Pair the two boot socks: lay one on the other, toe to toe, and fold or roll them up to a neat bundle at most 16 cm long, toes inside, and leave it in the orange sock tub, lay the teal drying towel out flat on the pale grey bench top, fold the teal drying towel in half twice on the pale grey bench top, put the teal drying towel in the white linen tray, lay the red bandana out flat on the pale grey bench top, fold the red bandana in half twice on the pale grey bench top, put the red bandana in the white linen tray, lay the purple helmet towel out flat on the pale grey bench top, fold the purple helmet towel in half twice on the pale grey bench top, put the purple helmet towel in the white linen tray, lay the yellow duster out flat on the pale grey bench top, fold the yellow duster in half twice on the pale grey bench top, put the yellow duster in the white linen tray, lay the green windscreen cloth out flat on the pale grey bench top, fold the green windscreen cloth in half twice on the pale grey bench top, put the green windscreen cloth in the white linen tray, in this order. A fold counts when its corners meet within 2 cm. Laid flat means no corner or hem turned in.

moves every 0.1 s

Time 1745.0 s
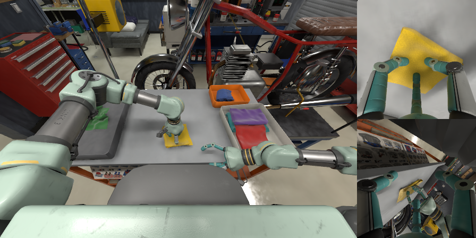C552 R529635294419557510443418507089t500447647i545526647m455526647e635570265 L493648333500600500406500535038t500528646i523486646m478487646e428560325 E500552

L498499488500522500500
L498499487500522500500
L499499486500522500500
L499499486500522500500
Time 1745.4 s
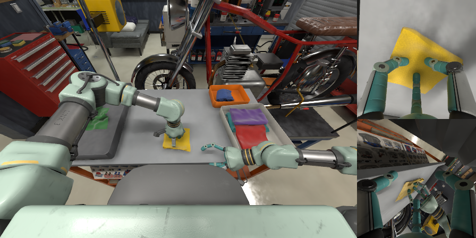C552 R529635294419557510443418507089t500447647i545526647m455526647e635570265 L493648329500600500418500557038t500528646i523486646m478487646e428561325 E500552

L499499486500522500500
L499499487500522500500
L500499486500523499500
L500499486500523499500
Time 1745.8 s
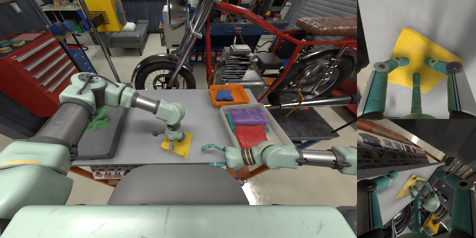C552 R529635294419557510443418507089t500447647i545526647m455526647e635570265 L493648325500600500435500576038t500528646i523486646m478487646e427562325 E500552

L499499484500523500500
L499499483500522500500
L499499480500521500500
L499499477500520500500
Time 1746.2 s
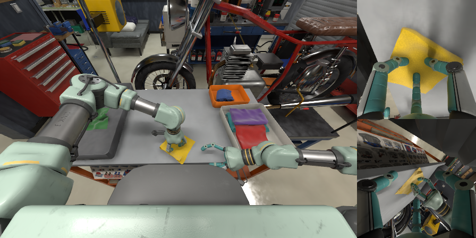C552 R529635294419557510443418507089t500447647i545526647m455526647e635570265 L493648320500600500456500590038t500528646i523486646m478487646e427563325 E500552

L499499473500517500500
L499499471500514500500
L499499474500510500500
L499499479500507500500
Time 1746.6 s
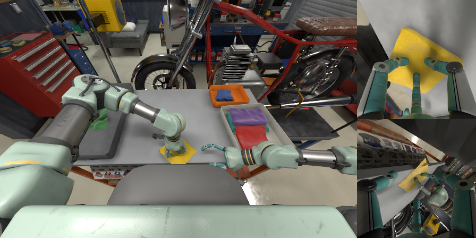C552 R529635294419557510443418507089t500447647i545526647m455526647e635570265 L493648311500600500472500596038t500528646i523486646m478487646e428563325 E500552

L499499487
hold
hold
hold
L499499499500503500500
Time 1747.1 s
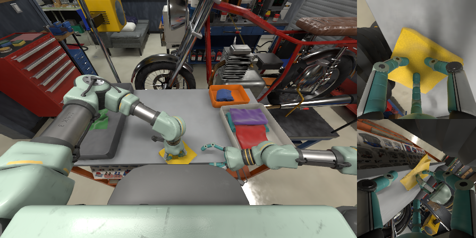C552 R529635294419557510443418507089t500447647i545526647m455526647e635570265 L493648308500600500476500597038t500528646i523486646m478487646e429564325 E500552

L498499500500505500500
L498499501500509500500
L497499501500512500500
L497499501500514500500
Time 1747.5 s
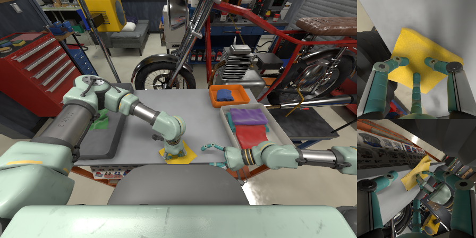C552 R529635294419557510443418507089t500447647i545526647m455526647e635570265 L492648308500600500484500599038t500528646i523486646m478487646e428564325 E500552

L497499501500514500500
L497499502500514500500
L497500502500514500500
L497499502500514500500
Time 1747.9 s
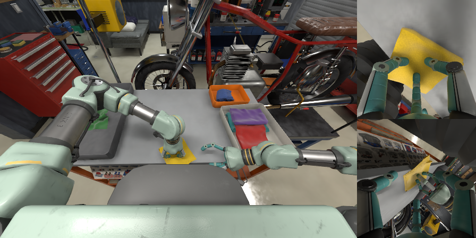C552 R529635294419557510443418507089t500447647i545526647m455526647e635570265 L492648309500600499498501600038t500528646i523486646m478487646e427564325 E500552

L497499501500515500500
L497499501500515500500
L496499501500515500500
L496499501500514500500
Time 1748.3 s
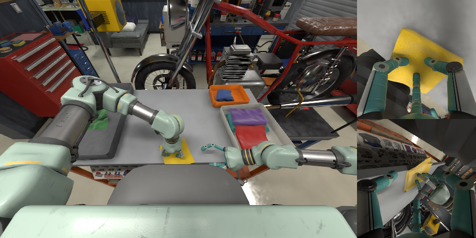C552 R529635294419557510443418507089t500447647i545526647m455526647e635570265 L491648310500600499514501599038t500528646i523486646m478487646e427564325 E500552

L496499501500514500500
L497499501500514500500
L497499501500514500500
L497499501500514500500
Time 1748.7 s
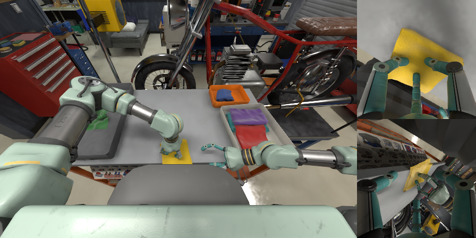C552 R529635294419557510443418507089t500447647i545526647m455526647e635570265 L490648310500600499530501595038t500528646i523486646m478487646e426564324 E500552

L497499501500514499500
L497499501500512499500
L497499500501509500500
L498499499501506500500
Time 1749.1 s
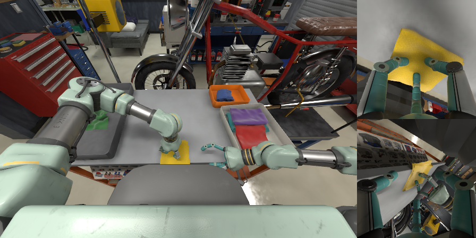C552 R529635294419557510443418507089t500447647i545526647m455526647e635570265 L489648311500600499545501590038t500528646i523486646m478487646e424565324 E500552

hold
L499499499500501500500
hold
hold
hold
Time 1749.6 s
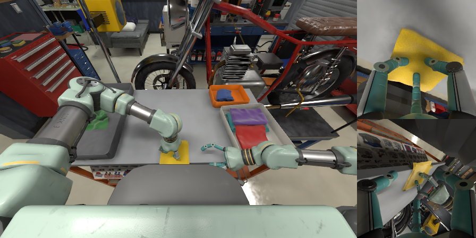C552 R529635294419557510443418507089t500447647i545526647m455526647e635570265 L489648311500600499547501588038t500528646i523486646m478487646e424565324 E500552

L499498498500499500500
L499498497500498500500
L499498496500497500500
L499499496500496500500
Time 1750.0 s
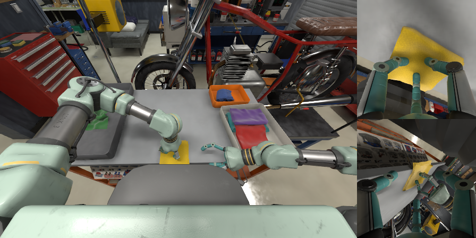C552 R529635294419557510443418507089t500447647i545526647m455526647e635570265 L489648310500600499545501589038t500528646i523486646m478487646e424564324 E500552

hold
hold
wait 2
L499496499
L499493499
